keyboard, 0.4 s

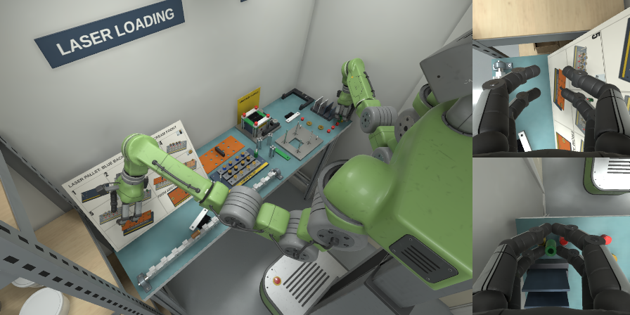R 544 842 933, 14 98 -15, -74 0 -67, 0, tips 19 -5 146, 18 7 146, -18 13 146, -18 -16 146. L -349 705 343, -40 87 -29, -58 0 81, 30, tips 18 23 146, 18 -23 146, -18 -23 146, -18 23 147. Base. Camera 874, 0 78 62, 100 0 0

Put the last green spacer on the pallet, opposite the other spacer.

R> a32 r41 s13 i6 q11 L> x1
